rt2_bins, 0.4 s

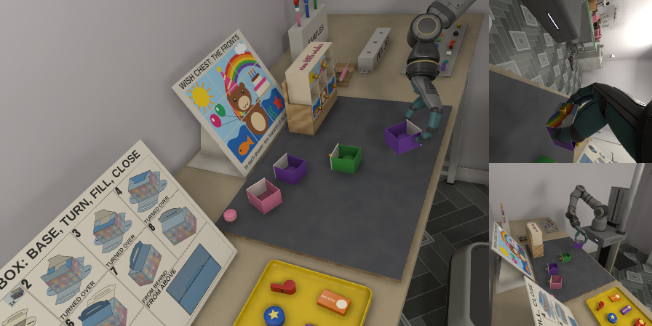R 368 132 94, 41 36 -84, -65 76 0, 48, tips 13 7 104, 18 67 105, 3 68 105. Base. Camera 311 948 677, 41 -68 -61, -91 -38 -19

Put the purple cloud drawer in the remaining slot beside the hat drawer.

0 162 76 145 129 128 77 149 128 128 128 128 128 128 128 128 128 128 128 128
